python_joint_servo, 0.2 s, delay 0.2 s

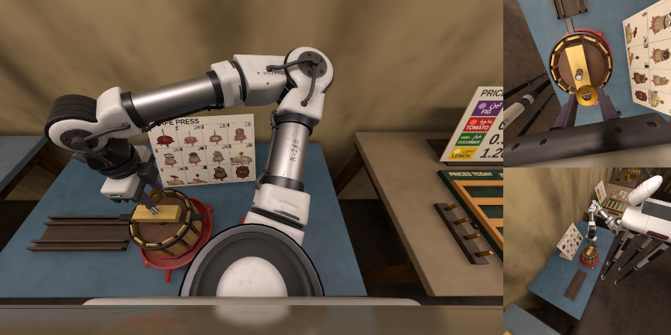R joints 22 108 -73 135 -65 89 25, 442 245 1071, 0 -1 -100, 100 1 0, 36. Torso joints 685. Base. Head 0 54. Camera 242 0 1466, 58 0 -81, 0 -100 0
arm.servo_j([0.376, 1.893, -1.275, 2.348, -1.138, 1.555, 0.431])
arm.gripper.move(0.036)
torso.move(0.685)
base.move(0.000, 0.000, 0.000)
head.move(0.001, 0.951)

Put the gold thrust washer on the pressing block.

arm.servo_j([0.269, 1.893, -1.335, 2.318, -1.175, 1.519, 0.498])
arm.gripper.move(0.001)
